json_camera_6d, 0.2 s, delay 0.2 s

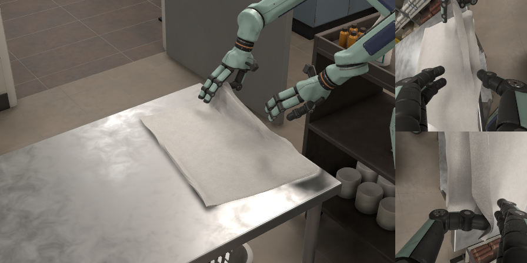R 95 -117 2231, -31 89 34, -76 -1 -65, 35, tips 0 33 128, 15 91 178, -15 91 178. L 257 -52 2003, -61 50 61, 74 8 67, 70, tips 0 47 177, 15 -46 178, -15 -46 178. Camera 1191, 0 -82 -57
{"right": {"position": [0.095, -0.117, 2.231], "rotation": [0.575, 0.460, -0.677, -0.758, -0.013, -0.652], "gripper": 0.035, "thumb": [0.000, 0.033, 0.128], "index": [0.015, 0.091, 0.178], "middle": [-0.015, 0.091, 0.178]}, "left": {"position": [0.257, -0.052, 2.003], "rotation": [-0.289, -0.860, 0.420, 0.735, 0.081, 0.673], "gripper": 0.070, "thumb": [0.000, 0.047, 0.177], "index": [0.015, -0.046, 0.178], "middle": [-0.015, -0.046, 0.178]}}

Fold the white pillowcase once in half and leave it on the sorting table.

{"right": {"position": [0.095, -0.117, 2.231], "rotation": [0.575, 0.459, -0.677, -0.758, -0.013, -0.652], "gripper": 0.036, "thumb": [0.000, 0.032, 0.127], "index": [0.015, 0.090, 0.178], "middle": [-0.015, 0.090, 0.178]}, "left": {"position": [0.224, -0.077, 2.052], "rotation": [-0.208, -0.915, 0.346, 0.726, 0.093, 0.681], "gripper": 0.070, "thumb": [0.000, 0.048, 0.176], "index": [0.015, -0.046, 0.178], "middle": [-0.015, -0.046, 0.179]}}
